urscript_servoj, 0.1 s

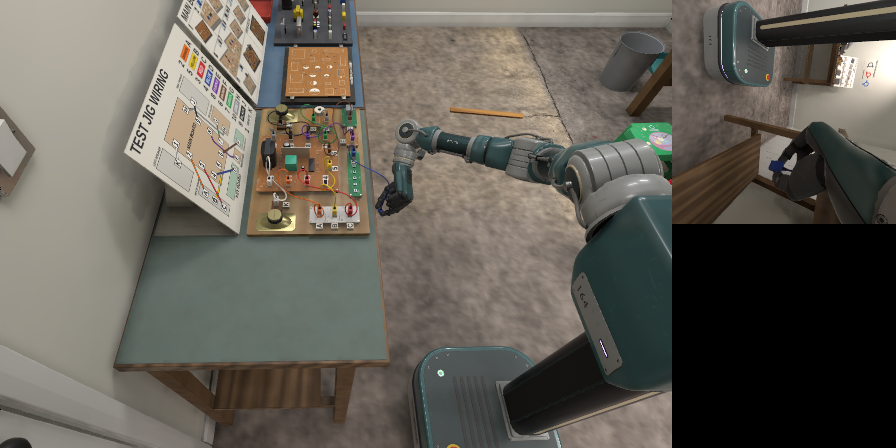R joints -18 46 25 66 -78 94 1, 324 -467 637, 69 30 -66, -48 87 -10, 4, tips 15 33 124, 16 58 125, 6 45 63, -10 42 56, -22 42 51. Torso joints 607. Base. Camera 484 217 1550, -3 -57 -82, -100 2 1
servoj([-0.3082, 0.8069, 0.4381, 1.1486, -1.3657, 1.6445, 0.0197])
rq_move(244)
set_thumb([0.015, 0.033, 0.124])
set_index([0.016, 0.058, 0.125])
set_middle([0.006, 0.045, 0.063])
set_ring([-0.010, 0.042, 0.056])
set_little([-0.022, 0.042, 0.051])
set_torso([0.607])
set_base([0.000, 0.000, 0.0000])

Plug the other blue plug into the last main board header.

servoj([-0.3809, 0.8016, 0.5149, 1.2376, -1.3290, 1.6539, 0.0891])
rq_move(255)
set_thumb([0.016, 0.046, 0.120])
set_index([0.018, 0.045, 0.121])
set_little([-0.021, 0.042, 0.051])
set_base([0.000, 0.000, 0.0001])
